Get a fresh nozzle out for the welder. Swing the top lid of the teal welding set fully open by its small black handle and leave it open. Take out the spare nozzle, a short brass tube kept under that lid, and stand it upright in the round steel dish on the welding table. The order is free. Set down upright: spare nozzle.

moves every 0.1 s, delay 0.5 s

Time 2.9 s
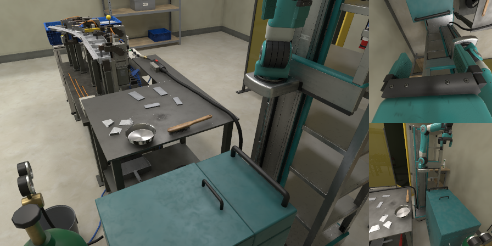C534 R565540431500600500451500587094e590499500

hold
R498506500501502502500
R494515499501505504494
R490526497502508507500
R486534496501511509494
R483541495501514510500
R481544495500515510496
R481546494498515510500
R482545495497516510495
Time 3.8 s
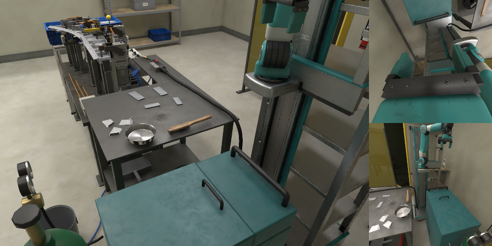C534 R562546430494600502457496590088e590499500

R483544495496516508500
R483545493494517507495
R483544494493517505500
R484544495493517504496
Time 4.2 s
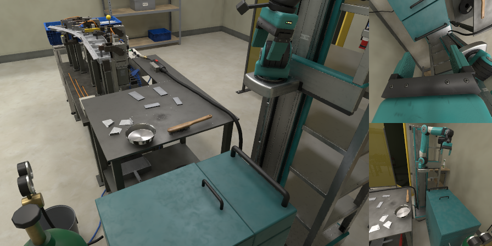C534 R555565428481598505479491597078e589499495

R484543496492517502500
R486541496492517501497
R487538496492517501500
R487537495492517500496
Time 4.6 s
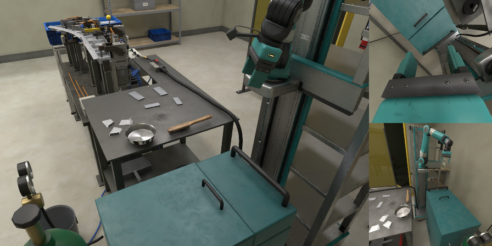C534 R548583425472596504503497600068e587501487

R487536495492517499500
R488536496492517498497
R489536496492516498500
R490537495492516498497
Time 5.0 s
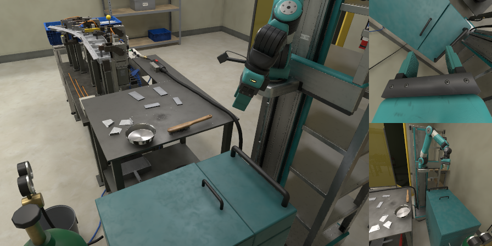C534 R542601423470596500528508596061e582504477

R489540494492517497500
R487542494492516497497
R487548494493516496500
R490553495493515496500
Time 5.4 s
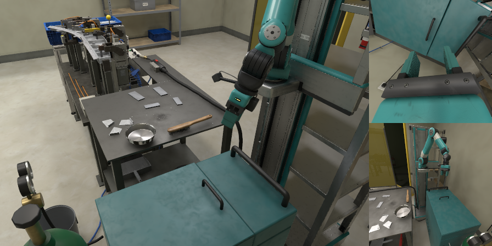C534 R536617421473596497551518584054e575510467

R492555496494514497500
R492553496495511498500
R493551495496509498500
R495548496497506498503
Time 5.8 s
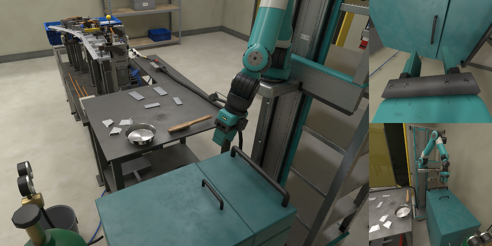C534 R531635419476597493571523567048e565520456

R497540497498504499500
R497529498498502500494
R498517499499501500500
hold
